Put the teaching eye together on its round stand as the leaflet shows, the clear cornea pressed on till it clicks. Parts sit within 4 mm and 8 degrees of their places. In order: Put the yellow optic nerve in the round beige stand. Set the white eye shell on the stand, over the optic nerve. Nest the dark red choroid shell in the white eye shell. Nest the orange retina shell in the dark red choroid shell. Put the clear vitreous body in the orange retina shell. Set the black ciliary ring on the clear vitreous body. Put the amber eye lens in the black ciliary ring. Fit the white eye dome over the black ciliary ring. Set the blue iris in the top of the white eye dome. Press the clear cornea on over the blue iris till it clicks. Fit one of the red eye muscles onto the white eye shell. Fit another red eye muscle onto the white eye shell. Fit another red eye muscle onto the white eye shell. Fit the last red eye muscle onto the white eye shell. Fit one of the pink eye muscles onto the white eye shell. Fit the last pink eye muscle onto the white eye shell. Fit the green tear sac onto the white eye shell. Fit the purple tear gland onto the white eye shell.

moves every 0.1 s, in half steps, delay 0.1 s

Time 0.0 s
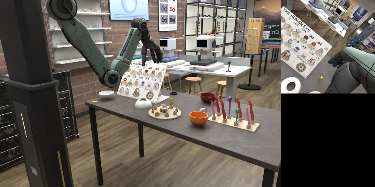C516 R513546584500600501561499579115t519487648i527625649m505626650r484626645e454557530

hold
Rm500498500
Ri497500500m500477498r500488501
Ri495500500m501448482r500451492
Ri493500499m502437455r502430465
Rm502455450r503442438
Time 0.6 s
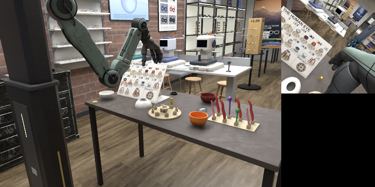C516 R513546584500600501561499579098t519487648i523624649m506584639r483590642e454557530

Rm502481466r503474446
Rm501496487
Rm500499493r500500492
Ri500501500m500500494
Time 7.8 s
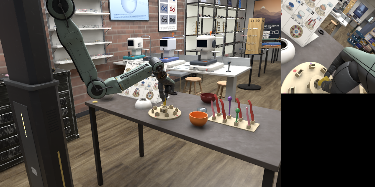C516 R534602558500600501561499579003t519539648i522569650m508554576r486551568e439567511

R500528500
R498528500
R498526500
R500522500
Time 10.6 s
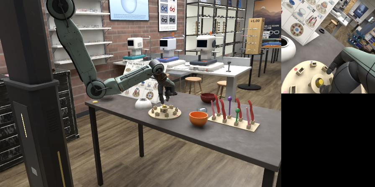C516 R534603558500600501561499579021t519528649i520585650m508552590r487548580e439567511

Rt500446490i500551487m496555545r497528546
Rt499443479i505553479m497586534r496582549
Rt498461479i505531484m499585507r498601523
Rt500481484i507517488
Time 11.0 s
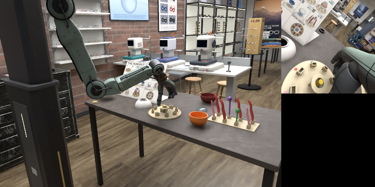C516 R534603558500600501561499579115t519468637i522644634m504622637r483602636e439567511

R500500500t501493492i504507494m501520491r502526491
Rr501510494
R497498503t500502501i500500501m500499502r500502500
R479488517t500506505i500495506m500495506r500498504
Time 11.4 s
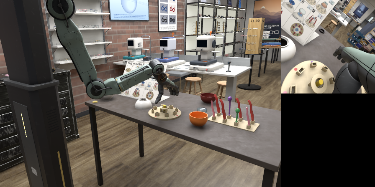C516 R534603558500600501561499579115t519457626i527654626m505655627r484651625e439567511

R461476534t500509509i500492509m500491509r500492508
R442472551t501511509i500490509m500490509r500490509
R428478562t501511509i500489509m500489509r500489509
R423484567t500509506i500489508m500489508r500489508
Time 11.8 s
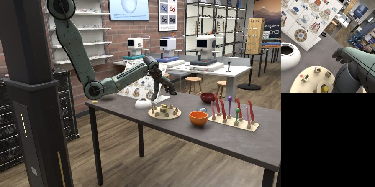C516 R524598567501600501562499579115t519468636i527645636m505645637r484644634e431568512

R423488567i500494505m500495504r500495504
R423494567t500504502i500494504m500495504r500495503
R423498567m500496502
R423500567t500502501m500499500r500498501
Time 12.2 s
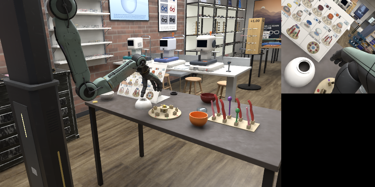C516 R507596582501600500562499579115t519477642i527636643m505636644r484636640e423570512

R423502567t500501500i500494502m500496501
R423504567t500496497i500499500m500499501
R423504565t500501501
R423502565t500507503i500498501
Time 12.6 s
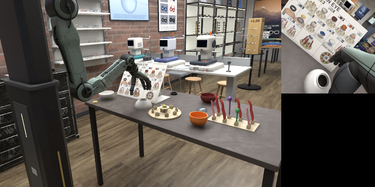C516 R489597597501600500562499579115t520476641i527632645m505633645r484634641e419570512

R423502565t500517505i500492503m500497500
R423504567t500524505i500487504m500494501
R423504567t500496499i500504499m500501500
R423504565t500487497i500509497
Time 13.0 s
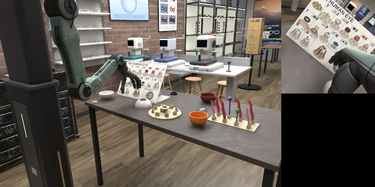C516 R472598611501600500562499579111t519496647i527622648m505629646r484634641e417570515

R423504565
R423504565t500494498
R420504564
R420506564
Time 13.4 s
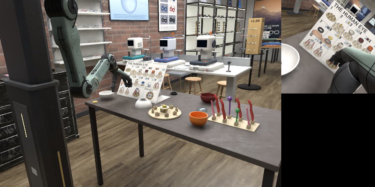C516 R454598626501600500562499579115t519480643i527633645m505634645r484634641e416569522

R421506566
R421506566
R424508563
R436512552
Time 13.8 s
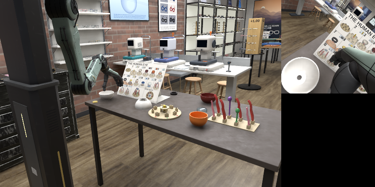C516 R436600640501600500562499579115t519479643i527633645m505634645r484634641e414566533

R453514536
R475508518
hold
hold
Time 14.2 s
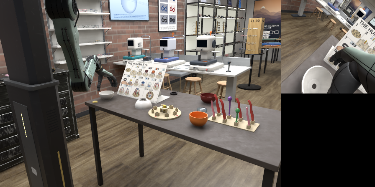C516 R428602647501600500562499579115t519479643i527633645m505634645r484634641e412565537

hold
R499520502
R497540505
R497548505
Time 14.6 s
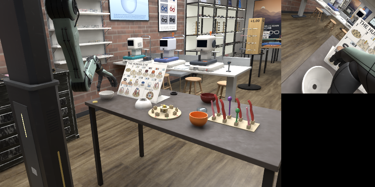C516 R428604647500600501561499579115t519479643i527633645m505634645r484634641e412565537

R500546502
R501530498
hold
hold
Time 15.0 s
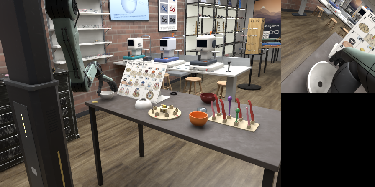C516 R427613648500600500561500579115t519479643i527633645m505634645r484634641e412565536

hold
R499502502t500501501i500498501m500498501r500499501
R497502503t500505503i500495503m500495503r500495503
hold
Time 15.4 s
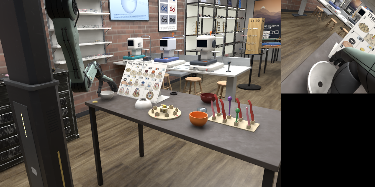C516 R427613648500600501561499579115t519479643i527632645m505633646r484634641e412565536

Rt500505503i500495503m500495503r500495503
Rt500504502i500494503m500495502r500495502
Rt500500499i500494502m500495501r500495502
Rt500499499i500495502m500495501r500495501
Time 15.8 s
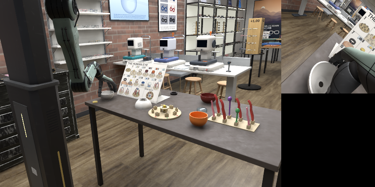C516 R427613648500600501561499579115t519485647i527625649m505626650r484627645e412565536

Ri500502499m500495500r500495500
Rm500495500r500495500
Rm500495500r499495500
Ri500502499m500495500r499495500
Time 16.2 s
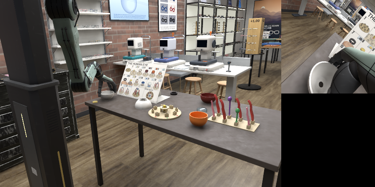C516 R427613648500600501561499579115t519483645i527626649m505620650r484620645e412565536

Rt500504501i501500500m500499500r500499500
Rt500511503i500496501m500499500
Rt500517504i500492502m500497500
Rt500516503i500492502m500494500
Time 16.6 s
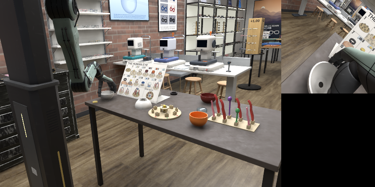C516 R427613648500600501561499579115t520487646i527624649m505620650r484618645e412565536

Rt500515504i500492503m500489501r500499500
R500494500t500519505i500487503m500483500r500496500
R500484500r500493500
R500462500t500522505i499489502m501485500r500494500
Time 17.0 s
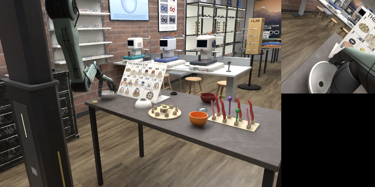C516 R427613648500600501561499579115t520487647i527622650m505619650r484617645e412565536

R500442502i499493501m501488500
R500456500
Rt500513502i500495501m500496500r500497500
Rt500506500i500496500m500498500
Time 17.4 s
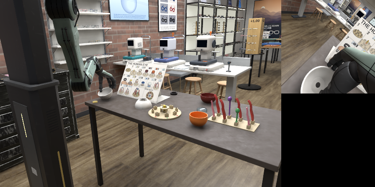C516 R427604648501600501561499579085t520506652i527612652m506607650r484611645e412565537

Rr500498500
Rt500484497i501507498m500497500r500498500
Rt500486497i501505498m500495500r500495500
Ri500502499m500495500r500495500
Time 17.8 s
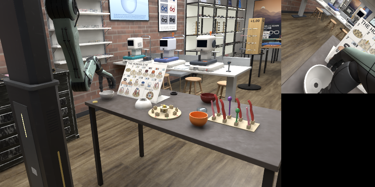C516 R427604648500600501561499579086t520503651i527612651m506604650r484608645e412565537

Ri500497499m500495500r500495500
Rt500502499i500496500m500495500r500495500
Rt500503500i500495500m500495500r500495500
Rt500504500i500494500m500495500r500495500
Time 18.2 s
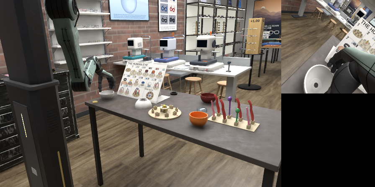C516 R427604648500600501561499579085t520499649i527610650m506597650r484601645e412565537

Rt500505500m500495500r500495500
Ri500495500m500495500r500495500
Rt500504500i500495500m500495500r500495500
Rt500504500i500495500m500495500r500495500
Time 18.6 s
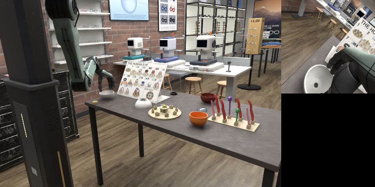C516 R427604648500600501561499579073t520505649i527603650m506591650r484595645e412565537

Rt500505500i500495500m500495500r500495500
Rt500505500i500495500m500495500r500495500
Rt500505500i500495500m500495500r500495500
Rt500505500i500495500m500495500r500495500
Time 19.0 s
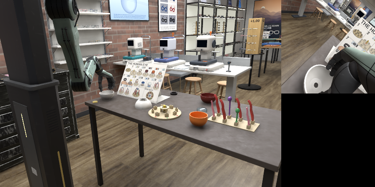C516 R427604648500600501561499579061t520510649i527596650m506584650r484588645e412565537

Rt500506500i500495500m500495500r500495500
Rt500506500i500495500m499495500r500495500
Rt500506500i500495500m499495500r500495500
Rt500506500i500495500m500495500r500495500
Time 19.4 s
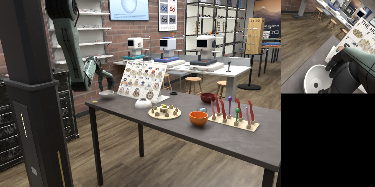C516 R427604648500600501561499579048t520517649i527590650m505578650r484582645e412565537

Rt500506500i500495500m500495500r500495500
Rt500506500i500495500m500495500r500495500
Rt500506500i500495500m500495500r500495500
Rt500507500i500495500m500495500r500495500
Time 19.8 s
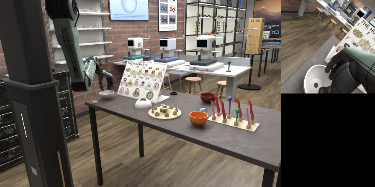C516 R427604648500600501561499579034t520524649i527584650m505572650r484575645e412565537

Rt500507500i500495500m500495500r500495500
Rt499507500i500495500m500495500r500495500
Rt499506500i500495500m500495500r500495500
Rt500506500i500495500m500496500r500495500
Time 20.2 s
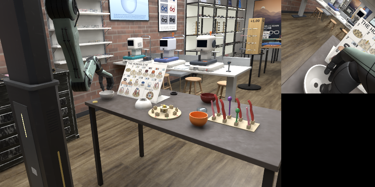C516 R427604648500600501561499579020t519533649i527577650m505565650r484569646e412565537

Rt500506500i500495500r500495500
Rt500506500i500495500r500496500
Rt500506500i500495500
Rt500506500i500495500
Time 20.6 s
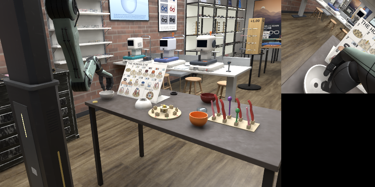C516 R427604648500600501561499579008t519540649i527571650m505562650r484563646e412565537

Rt500500499i500501500m500509500r500509500
Rt500495500i500506500m500512500r500508499
Rt500491500i500510500m500512500r500513500
Rt500489500i500511500m500512500r500513500
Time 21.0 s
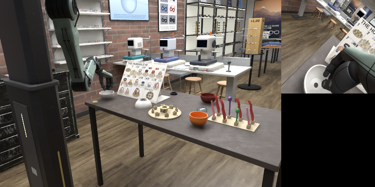C516 R427604648500600501561499579013t520540649i527573650m505572650r484570645e412565537

Rt500489500i500511500m500512500r500514500
Rt500489500i500511500m500512500r500512500
Rt500489500i500511500m500511500r500511500
Rt500489500i500511500m500511500r500511500
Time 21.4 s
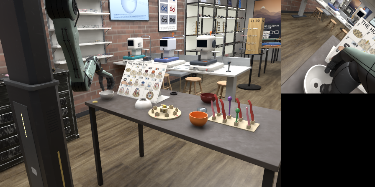C516 R427604648500600501561499579038t519528649i527585650m505585650r484585645e412565537

Rt500489500i500510500m500511500r500511500
Rt500489500i500510500m500511500r500511500
Rt500488500i500511500m500511500r500511500
Rt500488500i500511500m500511500r500511500
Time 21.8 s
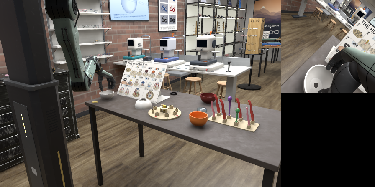C516 R427604648500600501561499579069t519512649i527600650m505601650r484601645e412565537

Rt500489500i500511500m500511500r500510500
Rt500489500i500510500m500510500r500510500
Rt500489500i500510500m500510500r500510500
Rt500489499i500510500m500510500r500509500
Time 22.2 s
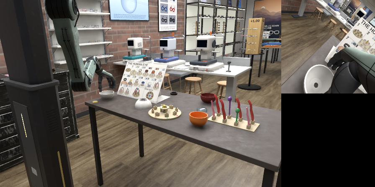C516 R427604648500600501561499579098t519497649i527615650m505615650r484615645e412565537

Rt500490498i500510498m500511499r500510499
Rt500490496i500510496m500511497r500511497
Rt500489495i500510495m500511495r500511495
hold
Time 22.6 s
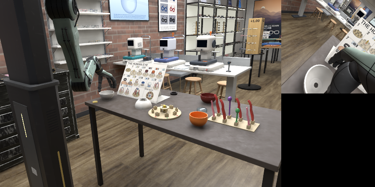C516 R427604648500600501561499579115t519484646i527628647m505629648r484629644e412565537

Rt500496498r500504498
hold
R500504502
R502516510
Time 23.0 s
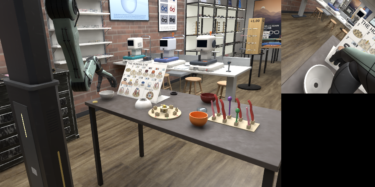C516 R427604648500600501561499579115t519479643i527633644m505634645r484634641e412565537

R505532511
R504544507
R500542502
R500524498
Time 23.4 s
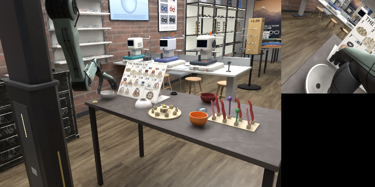C516 R428611650500600500561500579115t519478643i527633644m505634645r484634641e412565538

hold
hold
hold
R500500500t500504502i500497502m501498502r500498501
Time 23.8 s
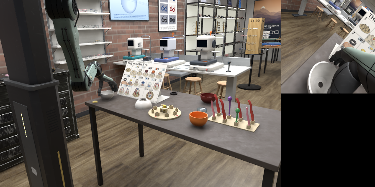C516 R428613650500600501561499579115t519478643i527633644m505634645r484634641e412565538

R500502498t500507503i500495503m501495503r500496503
Ri500494503m500495503r500496503
Rt500505502i500494503m500494503r500495503
Rt500503502i500495503m500495502r500494502
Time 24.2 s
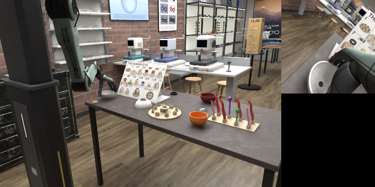C516 R427614650500600501561499579115t519485646i527627648m505629649r484630644e412565537

Ri500495502m500494501r500494502
Rt500498498i500495501m500495500r500495501
Rt501498499i500501500m500495500r500495500
Rm500494500r500495500
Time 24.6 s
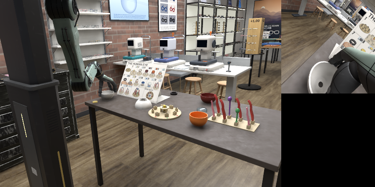C516 R427613650500600501561499579115t519483646i527622650m505622649r484623646e412565537

Rm500494500r500495500
Rt500501500m500494500r500495500
Rt499505502i500498501m500499501
Rt499512504i500495502m500498501
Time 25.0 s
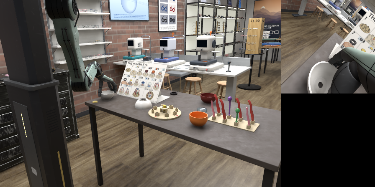C516 R427614650500600501561499579115t520482645i527623650m505617650r484616645e412565537

Rt500519504i500492502m500496500
Rt501519504i500491502m500493500
R500500500
R500494500
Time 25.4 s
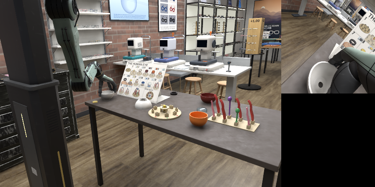C516 R427613650500600501561499579115t520485646i527621650m505617650r484616645e412565537

R500484500
R500458500i499492502
R500440500
R500458500
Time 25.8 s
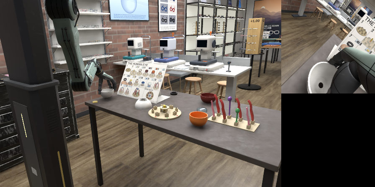C516 R427605650500600501561499579115t520484646i527621650m505617650r484616645e412565538

R500486500
hold
hold
R519484483
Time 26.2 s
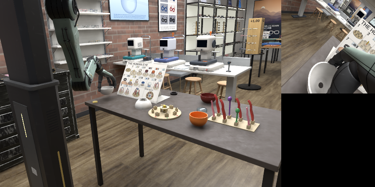C516 R427604650500600501561499579115t520484646i527621650m505617650r484616645e412564539

R541468464
R560464449
R572466440
R575472435500500502500
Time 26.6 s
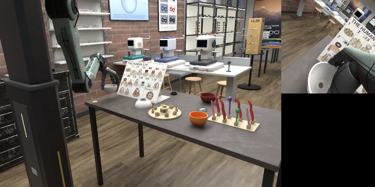C516 R437597641500600501561499579115t520484646i527621650m505617650r484616645e414566534

R577478435
R578484437
R578488437500502500500
R579490434
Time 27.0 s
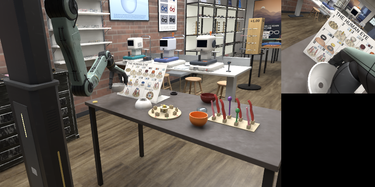C516 R457592625499600502562499579115t520484646i527621650m505617650r484616645e418569522

R581492434
R581496434500500500500
R579496434
R579498432
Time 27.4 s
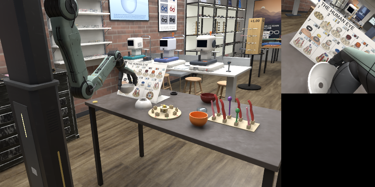C516 R475591610498600503562499579115t520484646i527621650m505617650r484616645e419570516

R579500432
R579500434500500500500
R577502435
R579504432
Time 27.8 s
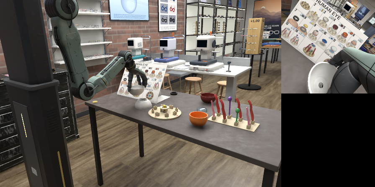C516 R493591595498600503561499579115t520484646i527621650m505617650r484616645e422570514

R579504432500502500500
R579506432
R579508432
R578508430500500498500
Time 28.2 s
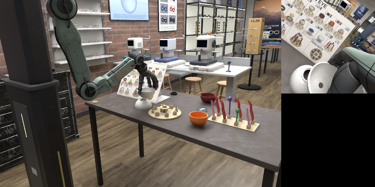C516 R510593580497600504562498579115t520484646i527621650m505617650r484616645e428569513

R576508431
R576510431
R574512431500500500500
R561516443
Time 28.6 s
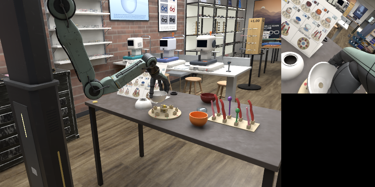C516 R528595565497600505561498579115t520484646i527621650m505617650r484616645e437567512

R544516459
R522510478
hold
hold
